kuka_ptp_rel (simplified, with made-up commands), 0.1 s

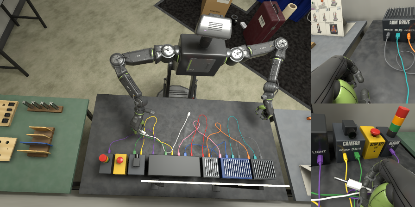R joints 78 81 -93 117 42 -53 101, 488 -367 92, 25 31 -92, 78 -62 0, 0, tips 18 42 106, 19 57 107, 6 45 63, -10 43 56, -22 42 51. L joints 74 110 -90 127 54 -41 83, 366 451 117, 24 -30 -92, -78 -63 0, 5, tips 18 -32 107, 18 -61 108, 7 -44 74, -10 -40 66, -22 -39 60. Torso joints 408. Base. Camera 790 -334 1258, -40 5 -92, -1 100 6

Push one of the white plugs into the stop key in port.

R: PTP_REL {A1 -0.44, A2 -1.48, A3 0.73, A4 -1.72, A5 -1.13, A6 -4.65, A7 5.67}
R: GRIP(0.4)
L: GRIP(5.3)
